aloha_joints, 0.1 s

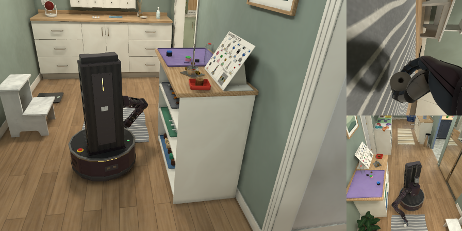R joints 53 58 -118 94 -51 -41 75, 448 -281 57, 62 -40 -67, 54 84 0, 41, tips 13 11 105, 20 65 105, 6 65 105, -8 35 48, -18 34 43. Torso joints 20. Base. Camera -1883 350 1463, 79 -41 -46, -44 -90 5
[0.917, 1.014, -2.061, 1.643, -0.883, -0.710, 1.300, 0.51, 0.013, 0.011, 0.105, 0.020, 0.065, 0.105, 0.006, 0.065, 0.105, -0.008, 0.035, 0.048, -0.018, 0.034, 0.043, 0.020, 0.000, 0.000, 0.000]

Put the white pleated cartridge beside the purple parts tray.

[0.917, 1.014, -2.062, 1.643, -0.882, -0.711, 1.299, 0.33, 0.015, 0.035, 0.100, 0.019, 0.053, 0.103, 0.005, 0.053, 0.102, -0.009, 0.036, 0.047, -0.018, 0.035, 0.042, 0.020, -0.002, 0.003, -0.019]
